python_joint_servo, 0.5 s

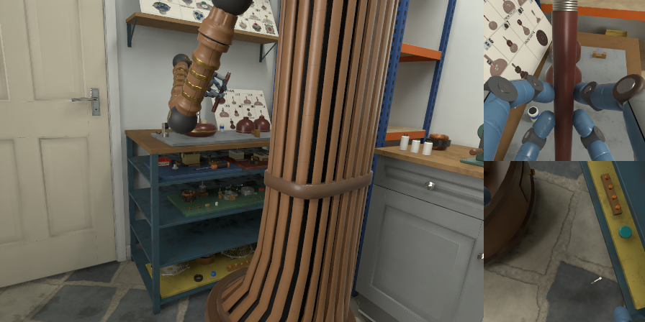R joints 48 5 25 40 22 -75 -20, 275 -404 398, 24 55 -80, 49 -78 -39, 195, tips 0 -110 179, 145 0 158, 0 109 179, -146 0 158. L joints 18 26 -36 108 65 -80 93, 669 -114 1101, 17 -89 -43, -67 -42 61, 31, tips 0 25 178, 25 -1 178, 1 -26 178, -23 1 178. Torso joints 413. Base. Camera -690 767 1123, 77 -59 -24, -60 -80 6
right.servo_j([0.841, 0.090, 0.435, 0.701, 0.379, -1.306, -0.345])
right.gripper.move(0.195)
right.move_thumb(0.000, -0.110, 0.179)
right.move_index(0.145, 0.000, 0.158)
right.move_middle(0.000, 0.109, 0.179)
right.move_ring(-0.146, 0.000, 0.158)
left.servo_j([0.311, 0.447, -0.629, 1.887, 1.138, -1.389, 1.626])
left.gripper.move(0.031)
left.move_thumb(0.000, 0.025, 0.178)
left.move_index(0.025, -0.001, 0.178)
left.move_middle(0.001, -0.026, 0.178)
left.move_ring(-0.023, 0.001, 0.178)
torso.move(0.413)
base.move(0.000, 0.000, 0.000)

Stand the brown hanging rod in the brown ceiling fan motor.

right.servo_j([0.841, 0.092, 0.434, 0.697, 0.374, -1.304, -0.342])
right.move_index(0.146, 0.000, 0.158)
right.move_middle(0.000, 0.110, 0.179)
left.servo_j([0.435, 0.239, -0.467, 1.981, 1.369, -1.247, 1.460])
left.gripper.move(0.016)
left.move_thumb(0.001, 0.017, 0.174)
left.move_index(0.014, 0.008, 0.172)
left.move_middle(-0.008, -0.015, 0.172)
left.move_ring(-0.009, -0.008, 0.170)
